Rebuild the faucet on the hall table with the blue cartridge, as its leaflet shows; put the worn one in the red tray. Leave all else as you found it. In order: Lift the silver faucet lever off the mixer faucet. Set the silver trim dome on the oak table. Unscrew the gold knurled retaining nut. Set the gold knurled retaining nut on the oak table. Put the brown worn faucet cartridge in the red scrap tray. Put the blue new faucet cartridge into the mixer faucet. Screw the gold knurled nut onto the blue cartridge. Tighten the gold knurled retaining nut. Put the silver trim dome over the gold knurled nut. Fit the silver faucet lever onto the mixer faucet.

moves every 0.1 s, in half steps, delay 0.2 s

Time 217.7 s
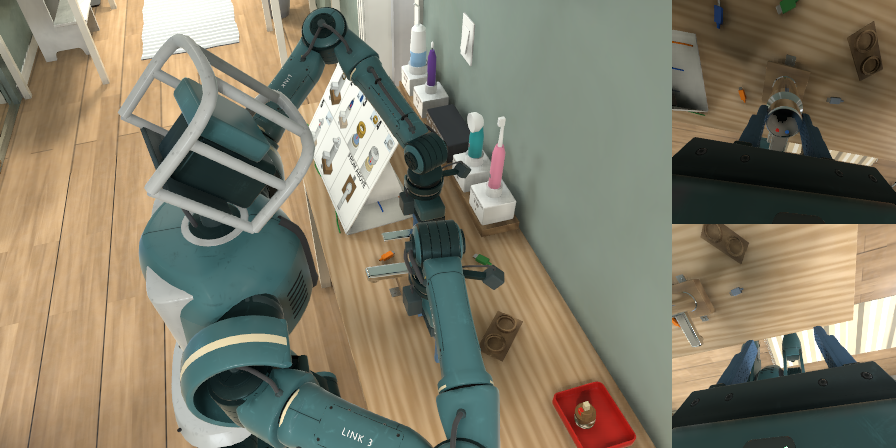C546 R522705388503600500519500402080e522668314 L525726459503600502522501403044e485640514

L500504500
L500504500
L500504500
L500506500e503510504
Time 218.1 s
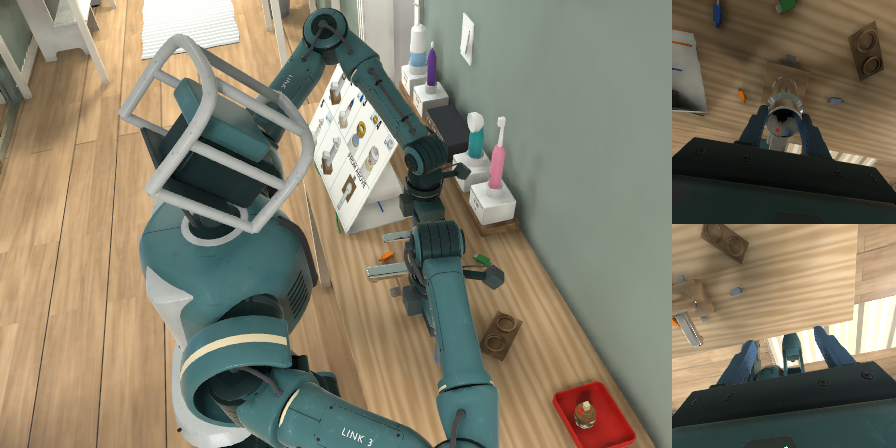C546 R522705388503600500519500402080e522668314 L525727459503600502522501403044e485640514

L500508500
L499508502
L499510502
hold
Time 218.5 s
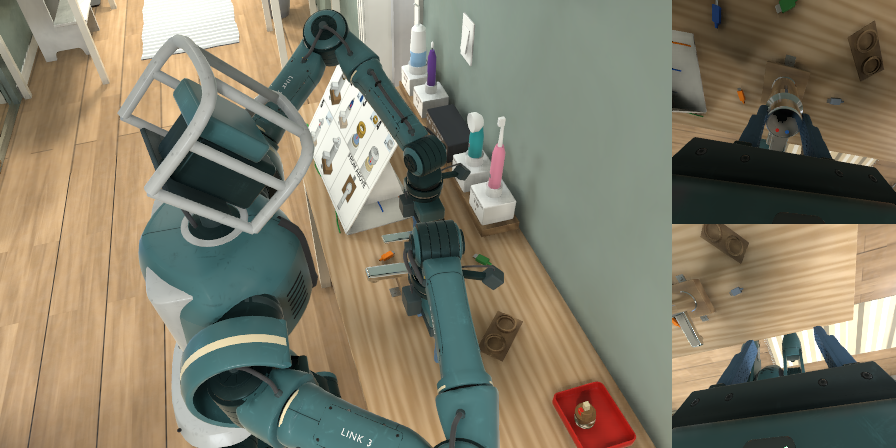C546 R522705388503600500519500402080e522668314 L525728459503600501522501403044e485641514

L500500500
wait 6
L499498502
hold
L499496502
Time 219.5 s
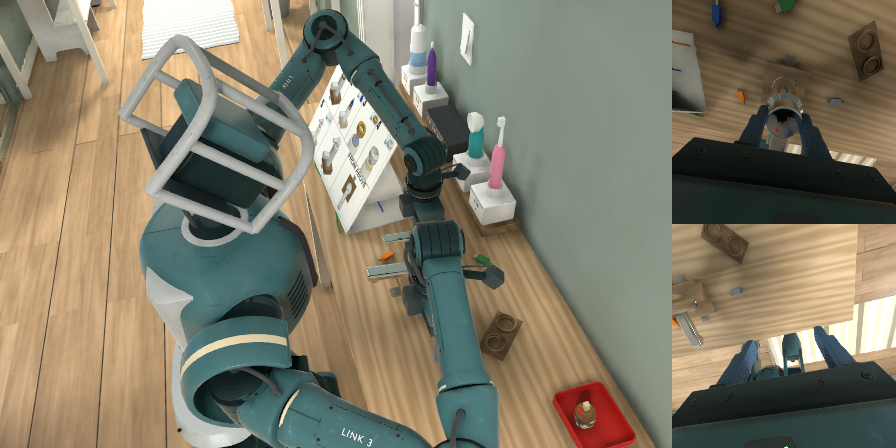C546 R522705388503600500519500402080e522668314 L525728459503600501522501403044e485641514

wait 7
L500500500500500500500
hold
hold
hold
L500500500500500500526
hold
hold
hold
